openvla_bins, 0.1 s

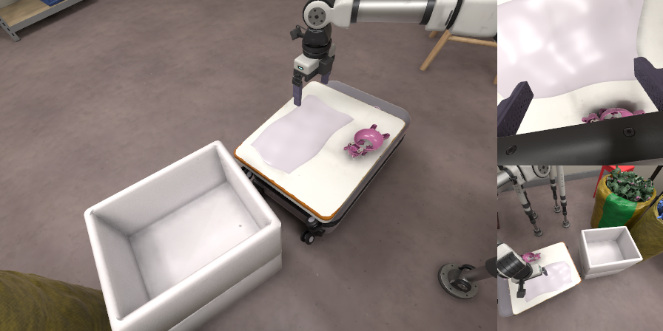R 181 -217 748, 11 56 82, 72 -61 31, 110. Camera 897, -11 -56 -82

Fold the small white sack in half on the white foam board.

124 141 137 128 128 127 255
